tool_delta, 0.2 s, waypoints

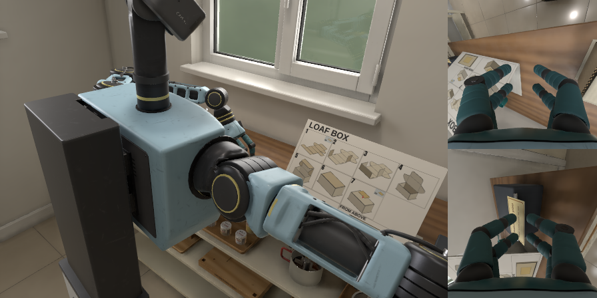R 557 636 555, 52 58 63, -37 82 -44, 14, tips 19 -16 130, 19 14 130, -19 15 129, -19 -15 130. L 76 575 964, 41 86 -30, -56 50 66, 34, tips 18 25 131, 19 -25 131, -19 -25 132, -19 26 131. Base. Camera 718, 1 48 87, 100 -2 0

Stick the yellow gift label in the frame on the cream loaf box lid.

R500497509500500500497t500501501i500501502m500501502r500499502 L500500500500500500501i500500500m500500500r500500500 B500500500
